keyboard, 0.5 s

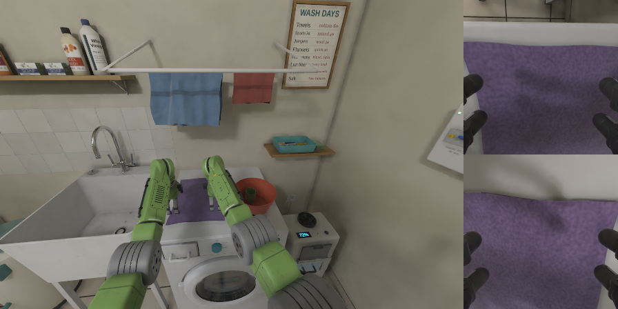R -80 571 622, -3 95 31, 9 31 -95, 100, tips 19 -59 147, 18 58 147, -18 58 147, -18 -58 147. L -275 570 602, -3 95 31, -9 -31 95, 100, tips 18 58 147, 18 -58 147, -18 -58 147, -18 58 147. Camera 654, 0 46 89, 100 0 0

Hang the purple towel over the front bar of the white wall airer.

R> d1 f28 e1 x13 thumb 0 8 0 index 0 -5 0 middle 0 -4 0 ring 0 4 0 L> a1 f27 w2 x11 thumb 0 -7 0 index 0 4 0 middle 0 4 0 ring 0 -4 0
